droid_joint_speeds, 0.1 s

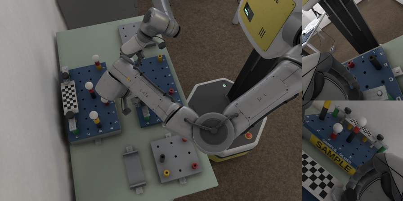R joints 43 39 -61 125 21 -90 74, 571 -89 84, 0 1 -100, 99 10 0, 23, tips 15 30 134, 25 71 135, 7 69 134, -12 47 60. L joints 68 36 -65 86 113 -95 -99, 571 92 84, 1 -2 -100, 95 32 0, 23, tips 15 -30 134, 26 -69 136, 7 -69 135, -12 -47 60. Torso joints 729. Base. Camera 656 526 946, -12 -44 -89, -96 26 0

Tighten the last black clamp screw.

[0.03, 0.27, -0.02, 0.10, 0.22, 0.56, -0.56, 0.78, 0.000, 0.000, 0.000, 0.000, 0.000, 0.000, 0.000, 0.000, 0.000, 0.000, 0.000, 0.000, -0.08, 0.16, 0.08, 0.15, 0.05, 0.36, 0.63, 0.78, -0.001, 0.015, -0.008, -0.003, -0.011, 0.011, 0.000, 0.000, 0.000, 0.000, 0.000, 0.000, -0.001, -0.001, 0.002, 0.01]
